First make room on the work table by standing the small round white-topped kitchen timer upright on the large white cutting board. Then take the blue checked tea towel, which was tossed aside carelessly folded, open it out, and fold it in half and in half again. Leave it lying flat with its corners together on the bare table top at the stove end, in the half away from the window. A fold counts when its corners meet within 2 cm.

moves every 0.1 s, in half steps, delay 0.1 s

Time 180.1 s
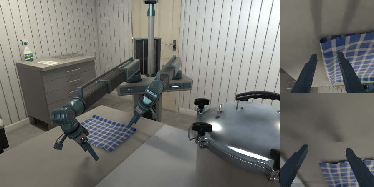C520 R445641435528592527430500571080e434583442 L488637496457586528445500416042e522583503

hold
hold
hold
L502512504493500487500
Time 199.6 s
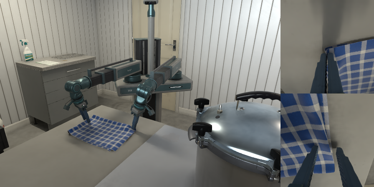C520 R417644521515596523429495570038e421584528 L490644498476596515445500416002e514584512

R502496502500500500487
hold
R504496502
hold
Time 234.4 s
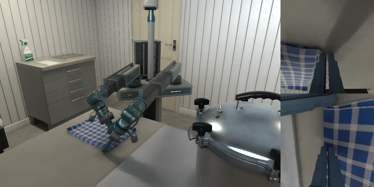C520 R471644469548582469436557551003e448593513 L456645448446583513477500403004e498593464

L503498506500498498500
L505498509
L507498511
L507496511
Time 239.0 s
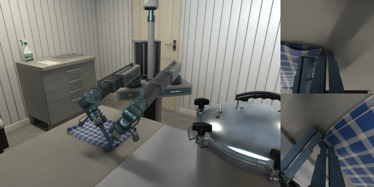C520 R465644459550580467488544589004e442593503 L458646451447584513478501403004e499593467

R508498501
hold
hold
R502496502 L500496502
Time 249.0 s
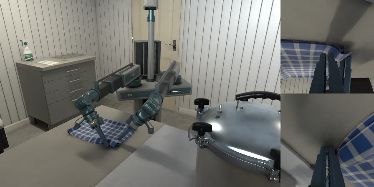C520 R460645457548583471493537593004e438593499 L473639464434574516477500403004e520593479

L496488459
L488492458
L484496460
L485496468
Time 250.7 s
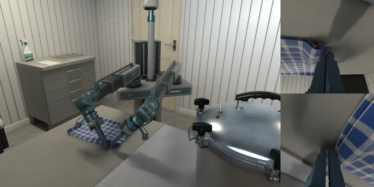C520 R459645456547583469520524595004e438593499 L464640455436575515477500403004e511593470

R500496502504508496500 L499514506495500487500
L501514506497500488500
L502512504497500488500
L500508502497500490500
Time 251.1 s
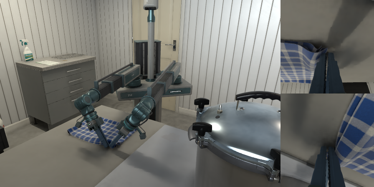C520 R459645456547583470524521595004e438593499 L464644456442580514477500403004e507593472

L500504502499500494500
L502502502499500494500
hold
hold
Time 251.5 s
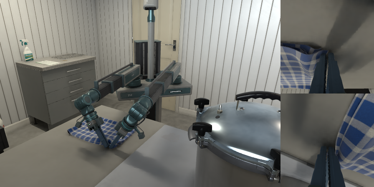C520 R459645456547583470524521595004e438593499 L463645456446583513477500403004e505593472

hold
L504498502
hold
L506498505
L508496505
L510494505500502502500
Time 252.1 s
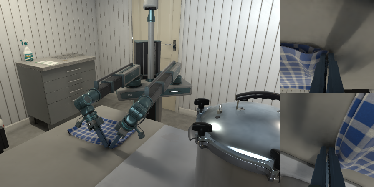C520 R459645456547583470524521595004e438593499 L464645456446583513478500403004e506593472

L507490507500502504500
L507490507500500504500
L507492507500500504500
L507494507500500502500
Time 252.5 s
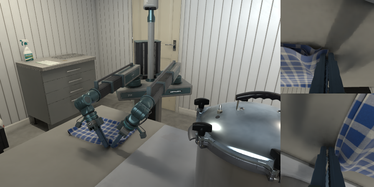C520 R459645456547583470524521595004e438593499 L465644457444582513477500403004e508593473

L505496509500500498500
L503500506
L504502504498500496500
L502502502498500496500
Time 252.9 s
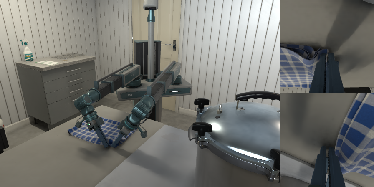C520 R459645456547583470524521595004e438593499 L466645458446583513477500403004e508593474

L502500502498500496500
hold
hold
R500494498498500498500
R496490498496502496500
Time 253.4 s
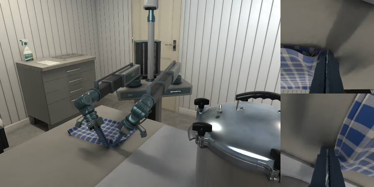C520 R459645456547583469524521595004e437593499 L466645458446583513477500403004e508593475

R494484497495504491500
R494478499496506485505
R496468504496512477500
R499462510499516474518
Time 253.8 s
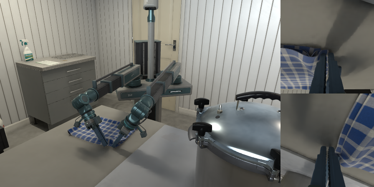C520 R457640456555575464532521592004e432593502 L466645458446583513477500403004e508593474

R508470519503516476500
R517482526508516483532
R523492531511516487500
R527496533511514489518
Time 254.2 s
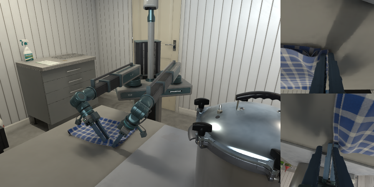C520 R460637461560570460546511588036e432593509 L466645458447584513477500403004e508593475

R527496533511514491500
R525500531511514493500
R520504522510510497500
R513508511508504503500
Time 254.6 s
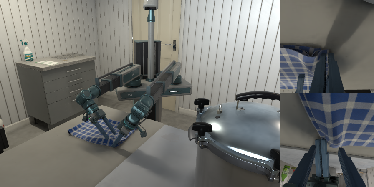C520 R465637467559570461554501584046e437593515 L466645458447584512477500403004e508593475

R508514503507502507500
R504516500507500511500
R502518500507500511500
R502520500509500513500
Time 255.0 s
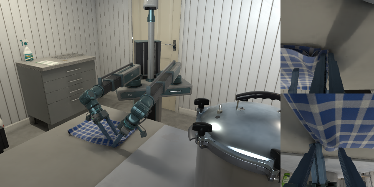C520 R466640467555576464555500584046e441593513 L466645458447584512477500403004e508593475

R502516500507500511500
R502510502505500507500
R502504502502500504500
hold
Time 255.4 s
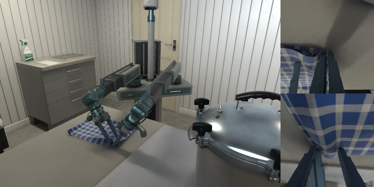C520 R466644467549581468555500583046e444593511 L466645458447584513477500403004e508593475

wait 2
R502498502500500500485
R502498502500500500471
hold
R500498502500500500460
hold
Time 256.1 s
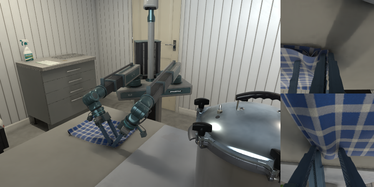C520 R466644467548581468555500583038e444593511 L466645458447584512477500403004e508593475

R502498502500498500490
R502498502500498500492
R502498502500500500494
R502498502500500500494
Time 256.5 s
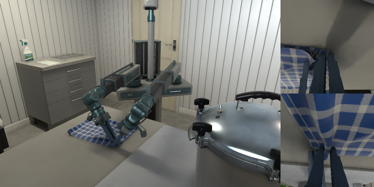C520 R466644467548581468555500584020e444593511 L466645458447584513477500403004e508593475

R502498502500500500490
R502498502500500500481
hold
hold
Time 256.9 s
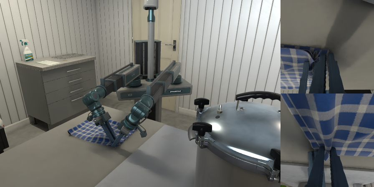C520 R467644467548582468555500584013e444593511 L466645459447584513477500403004e508593475

hold
hold
R500498502
hold
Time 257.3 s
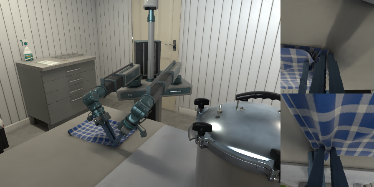C520 R466644467548582468555500584010e444593511 L466645459447584513477500403004e508593475

hold
L500496498500500502500
L500494496500500504500
R502496502500500498500 L503492492501498506500
R502494504 L507488491501498508500
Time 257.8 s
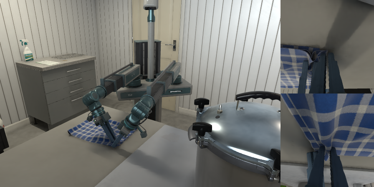C520 R466644467549581468555500584009e444593511 L467645457444582513478500403004e509593473

R502492502498500498500 L511484489501500508500
R502488502496500496500 L513482487501500510500
R502486502497500494500 L516484486501500508500
R502486504495500493500 L517486488501500508500
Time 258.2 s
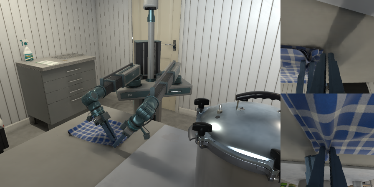C520 R467643467552579467555499584008e442593512 L469642454439578514478500403004e514593470

R500484504495500493500 L515488494501500506500
R502480502495500491500 L514490500
R502482502495500491500 L512494501
R502486502495500493500 L510494501500500502500
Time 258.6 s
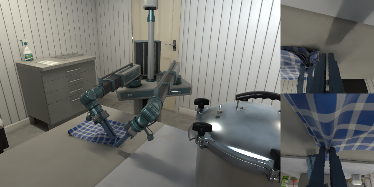C520 R466640468556574464555499584008e440593514 L472641453437576514478500403004e518593469

L506494501
hold
L502496502
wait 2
R502500502502500504500 L500494504
R502504502503500506500 L499494508502502500500
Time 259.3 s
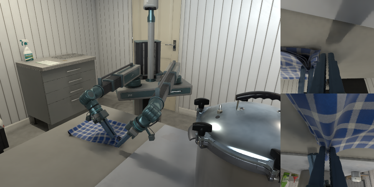C520 R466640468556574463555500584008e440593514 L472641453436576514478500403004e518593469

R504508502503500508500 L497494510
R504512500505500509500 L495494510
R502510500505500509500 L495494511500500502500
R500510502505500509500 L497496512
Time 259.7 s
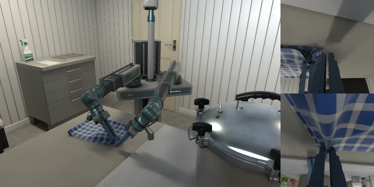C520 R467642467552579466555500584008e443593513 L471640455436575516477500403004e518593470

R502506502503500506500 L497496510
R502504502502500504500 L497496506
R502500502502500502500
hold
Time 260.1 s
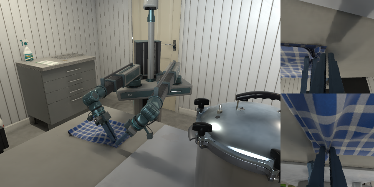C520 R467644468549581468555500584008e444593512 L471640456436575516477500403004e517593471

hold
L498498504500500498500
L495500506498500496500
L491502507498500496500
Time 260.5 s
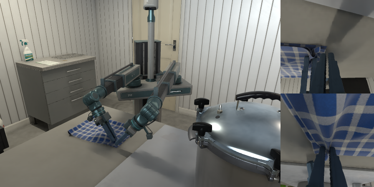C520 R467644468549581468555500584008e444593512 L470641457437576515477500403004e516593471

L489504509498500496500
L489506509499500494500
L493506509499498494500
L497504508498498496500
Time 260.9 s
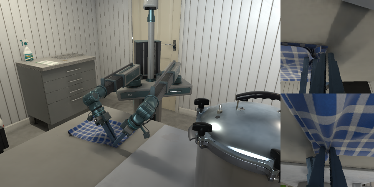C520 R467644468549581468555500584008e444593512 L467643458441579514478501403004e512593473

L501502508498500496500
L505502511
L507500511
L505500509498500498500
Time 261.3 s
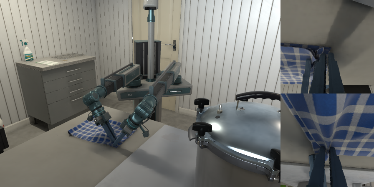C520 R467644468549581468555500584008e444593512 L468644460443581514477500403004e512593476

L503502506
L502502504498500496500
L500502500
L496500498500500498500
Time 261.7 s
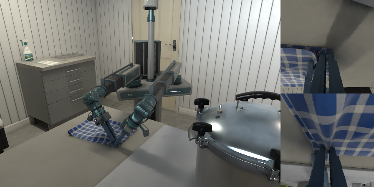C520 R467644468549581468555500584008e444593512 L468645460445582513477500403004e510593476

L494498497
L494498495
L496498496
L498498498498500500500
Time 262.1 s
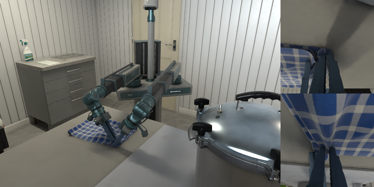C520 R467644468549581468555500584008e444593512 L467645459445583513477501403004e509593475

L498498500498500500497
hold
L500500500
L500500500500500500509
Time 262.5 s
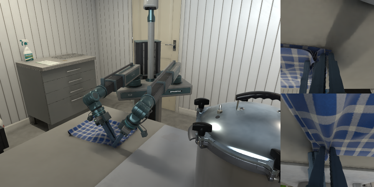C520 R467644467549581468555500584008e444593512 L467645459446583513477500403002e509593475

hold
hold
hold
hold
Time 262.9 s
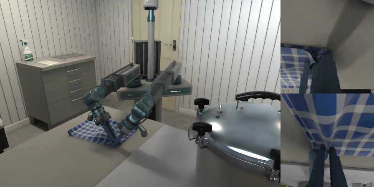C520 R467644468549581468555500584008e444593512 L467645459446583513477500403004e508593475

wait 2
R502498502500500500514
hold
R500496500500500500511
R500496500
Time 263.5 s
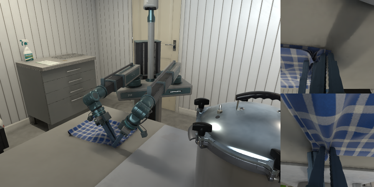C520 R467644468549581468555500584021e444593512 L467645459446583513477500403004e508593475

hold
hold
hold
hold
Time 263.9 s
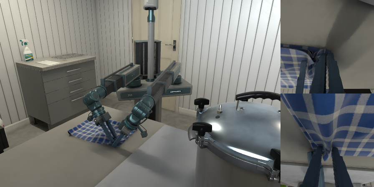C520 R467644468549581468555500584019e444593511 L467645459446583513477500403004e508593475

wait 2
R503496506500500502509
R505498509500500502518
R507498513
R508496515500500500526
R510496517
